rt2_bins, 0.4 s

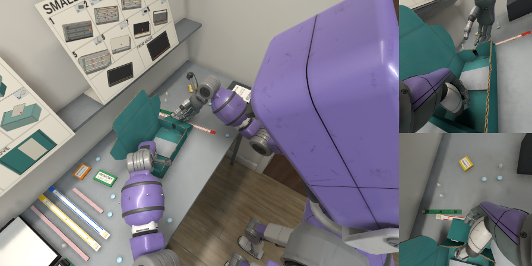R 614 -215 918, 50 69 -52, 7 -64 -77, 64, tips 15 7 124, 21 86 125, 4 87 125, -11 101 120. L 586 -12 864, 2 -1 -100, -70 72 -2, 0, tips 15 -43 121, 20 -53 122, 4 -54 123, -12 -61 122. Base. Camera 228 208 1620, 30 -47 -83, -84 -54 0

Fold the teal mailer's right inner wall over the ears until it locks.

0 126 144 126 94 132 136 124 128 133 128 128 122 128 128 122 128 129 132 128 128 128 128 128 128 128 246 128 134 130 129 125 129 128 126 129 128 128 128 128 128 128
